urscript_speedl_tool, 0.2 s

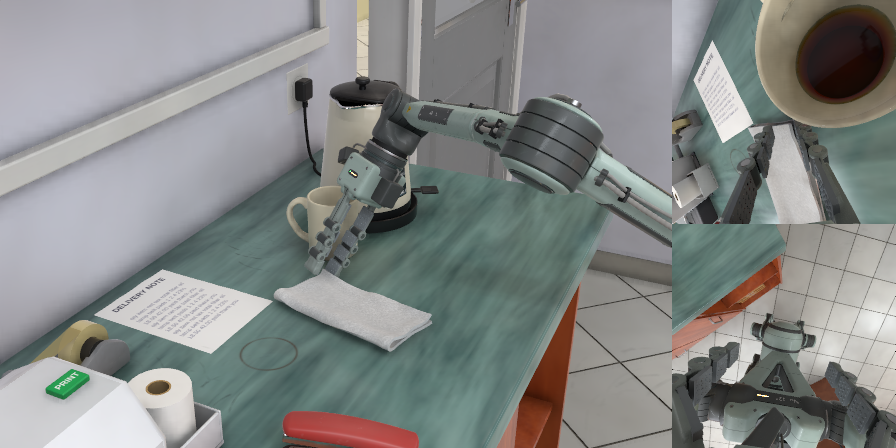R 610 355 1164, 0 100 0, 95 0 30, 116. L -18 579 1079, -48 85 -21, 63 50 59, 31. Camera 614, 0 43 90, 100 1 0

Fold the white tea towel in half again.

speedl(in_tool([0.000, 0.000, 0.000, 0.00, 0.00, 0.00]), a=5) # right
rq_move(0) # right
speedl(in_tool([0.001, -0.002, -0.011, 0.00, 0.00, 0.00]), a=5) # left
rq_move(187) # left
